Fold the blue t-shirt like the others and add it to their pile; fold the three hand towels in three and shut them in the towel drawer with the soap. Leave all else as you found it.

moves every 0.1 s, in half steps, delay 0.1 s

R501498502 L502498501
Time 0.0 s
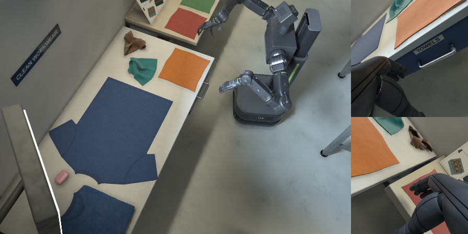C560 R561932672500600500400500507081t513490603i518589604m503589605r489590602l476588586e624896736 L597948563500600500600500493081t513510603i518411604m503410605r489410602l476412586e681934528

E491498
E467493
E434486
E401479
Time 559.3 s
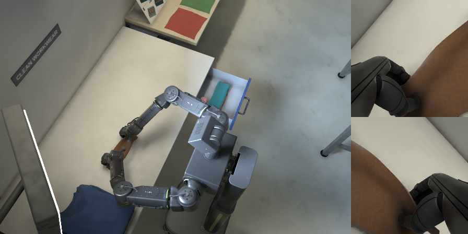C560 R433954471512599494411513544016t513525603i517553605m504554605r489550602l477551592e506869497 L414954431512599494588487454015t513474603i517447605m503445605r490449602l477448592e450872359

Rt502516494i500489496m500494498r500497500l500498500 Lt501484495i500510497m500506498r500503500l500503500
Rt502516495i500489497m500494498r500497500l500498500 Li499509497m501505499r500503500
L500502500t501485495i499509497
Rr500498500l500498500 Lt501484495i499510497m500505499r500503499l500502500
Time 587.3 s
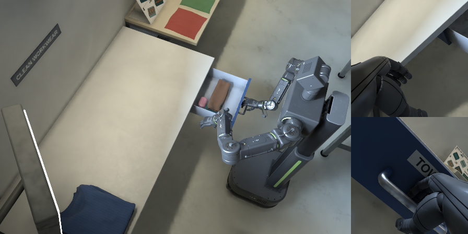C560 R635989552464592515415461535032t513517604i518562605m504560605r489562602l477564592e702907584 L561934486513599495592486462059t512496604i518425605m504426605r490425602l477423591e576857409

hold
hold
R498500501500500500500t500504500i500496500m500496500r500495500l500495500
hold
Rt500504500i500496500m500496500r500495500l500495500
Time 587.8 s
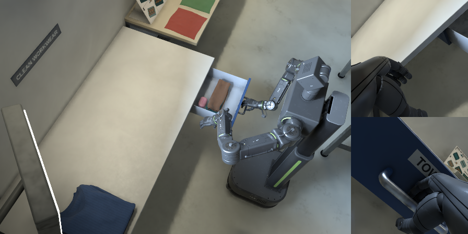C560 R635989552464592515415461535028t513519604i518560605m503559605r489560602l477561592e702907584 L561934486513599495592486462059t512496604i518425605m504426605r490425602l477423591e576857409

R502498499t500503500i500496500m500496500r500495500l500495500
Rt500503500i500496500m500496500r500495500l500495500
Rt500503500i500496500m500496500r500495500l500495500
Rt500503500i500495500m500496500r500495500l500494500
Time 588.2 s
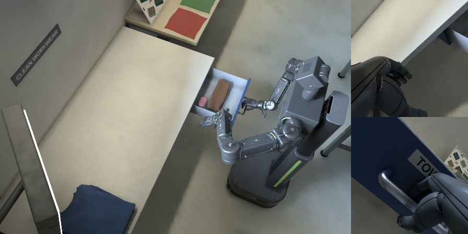C560 R635989552464592515415461535019t513523604i517555605m503553605r489554602l477555592e702907584 L561934486513599495592486462059t512496604i518425605m504426605r490425602l477423591e576857409

Rt500503500i500495500m500496500r500495500l500494500
Rt500503500i500495500m500496500r500495500l500494500
Rt500504500i500495500m500495500r500495500l500497500
Rt500504500i500495500m500495500r500495500l501500500
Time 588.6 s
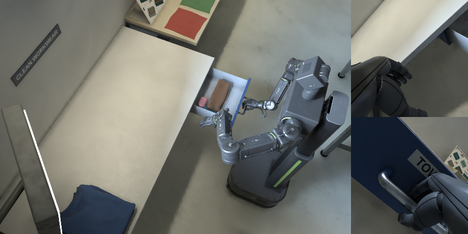C560 R635989552464592515415461535010t513526604i517549605m503549605r489548602l476549592e702907584 L561934486513599495592486462059t512496604i518425605m504426605r490425602l477423591e576857409

R502500499t500504500i500495500m500495500r500495500
Rt500504500i500495500m500496500
Rt499504500m500497500
Rt499504500i500499499
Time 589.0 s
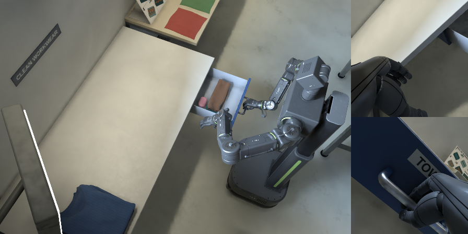C560 R635989553464592515415461535001t513531604i518546606m503543605r489542602l477550592e702907584 L561934486513599495592486462059t512496604i518425605m504426605r490425602l477423591e576857409

Rt500504500
Rt500504500
Rt501508497i499492498m500497499r500496500l500498499
Rt503520490i499485495m501494497
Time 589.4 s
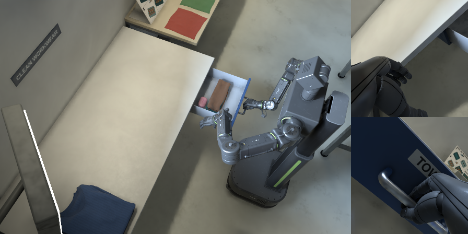C560 R635989553464592515415461535000t512535605i518545605m503542605r489542602l477550592e702907584 L561934486513599495592486462059t512496604i518425605m504426605r490425602l477423591e576857409

Rt505530481i498478490m501491495l500497499
Ri498476488m501492495
Rm501493496r502494497
Rt504526484i497476487l501498500
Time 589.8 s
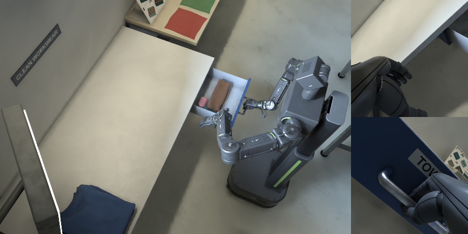C560 R635989553464592515415461535000t513539602i518544606m503536602r490538602l477548591e702907584 L561934486513599495592486462059t512496604i518425605m504426605r490425602l477423591e576857409

Rm501496498
Ri498477488r500497498
R502496499t505528483i497479490
R498496501
R491496504
R479496507
R468496511
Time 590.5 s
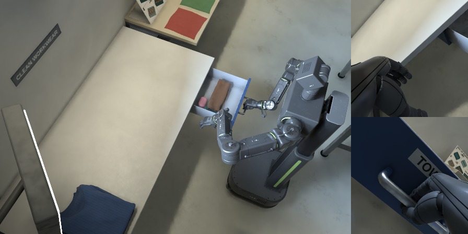C560 R634990553464592515415461535000t513538602i518544606m504536602r490536601l477547592e702907584 L561934486513599495592486462059t512496604i518425605m504426605r490425602l477423591e576857409

R457496516
R451496518
R448496520
R448496520
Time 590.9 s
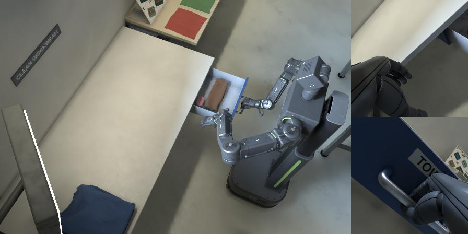C560 R629990555464592515415461535000t513538602i518543606m504535602r490536601l477547592e699908584 L561934486513599495592486462059t512496604i518425605m504426605r490425602l477423591e576857409

R448494520
R449494519
R449494519
R448494520
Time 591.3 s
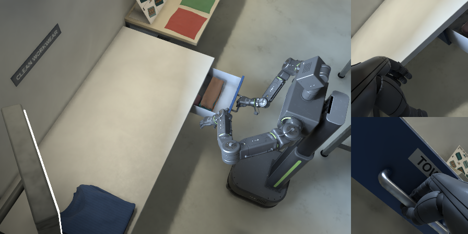C560 R622990558464592515415461535000t513538602i518543606m504535602r490536601l477547592e696908584 L561934486513599495592486462059t512496604i518425605m504426605r490425602l477423591e576857409

R448494520
R448494520
R448494520
R449494519
